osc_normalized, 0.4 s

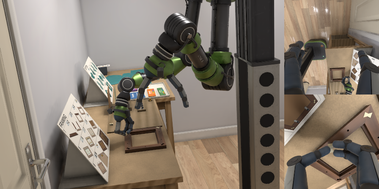R 501 -49 845, -5 -7 -100, -59 -81 8, 4, tips 0 -11 129, 12 10 131, -12 10 131. L 358 496 1157, 2 2 -100, 99 -14 2, 126, tips 0 75 145, 12 -74 147, -12 -74 147. Base. Camera 446 1558 1502, -3 -96 -28, -99 6 -11

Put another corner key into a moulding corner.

[-0.026, 0.416, -0.038, 0.003, -0.012, -0.170, 1.00, 0.000, 0.000, 0.000, 0.000, 0.000, 0.000, 0.000, 0.000, 0.000, 0.000, 0.000, 0.000, 0.000, 0.000, 0.000, -1.00, 0.000, 0.000, 0.000, 0.000, 0.000, 0.000, 0.000, 0.000, 0.000, 0.000, 0.000, 0.000]
